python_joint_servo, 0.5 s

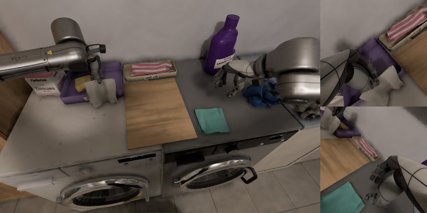R joints 71 87 -80 139 48 -44 59, 553 -235 163, 9 5 -100, 87 48 10, 36, tips 14 25 134, 25 77 135, 7 77 135, -11 78 131. L joints 66 66 -65 116 60 -79 75, 655 261 125, -17 -2 -99, -97 -15 17, 0, tips 18 -45 133, 25 -61 135, 6 -61 136, -11 -56 131. Torso joints 704. Base. Head 0 49. Camera 134 0 550, 66 0 -75, 0 -100 0
right.servo_j([1.235, 1.521, -1.398, 2.430, 0.841, -0.775, 1.036])
right.gripper.move(0.036)
right.move_thumb(0.014, 0.025, 0.134)
right.move_index(0.025, 0.077, 0.135)
right.move_middle(0.007, 0.077, 0.135)
right.move_ring(-0.011, 0.078, 0.131)
left.servo_j([1.152, 1.143, -1.140, 2.016, 1.041, -1.383, 1.309])
left.gripper.move(0.000)
left.move_thumb(0.018, -0.045, 0.133)
left.move_index(0.025, -0.061, 0.135)
left.move_middle(0.006, -0.061, 0.136)
left.move_ring(-0.011, -0.056, 0.131)
torso.move(0.704)
base.move(0.000, 0.000, 0.000)
head.move(0.000, 0.851)

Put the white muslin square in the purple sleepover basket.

left.servo_j([1.155, 1.072, -1.153, 1.852, 1.051, -1.337, 1.220])
left.move_thumb(0.019, -0.062, 0.126)
left.move_index(0.023, -0.050, 0.131)
left.move_middle(0.006, -0.054, 0.133)
left.move_ring(-0.011, -0.055, 0.131)
base.move(0.000, 0.000, -0.001)
